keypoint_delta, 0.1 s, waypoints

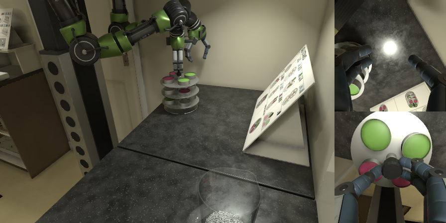R 28 303 949, 0 100 -1, -8 -1 -100, 25, tips 0 -20 145, 12 22 146, -12 22 146. L 130 308 1114, 0 100 0, 94 0 33, 60, tips 0 39 145, 12 -38 146, -12 -38 147. Base. Camera 1353, -4 48 88, 100 7 0

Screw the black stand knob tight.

R499501498516499482489500521t500512495i500489497m500490497 L500500501505500498496500497t500499500i500500500m500499500 B500500500
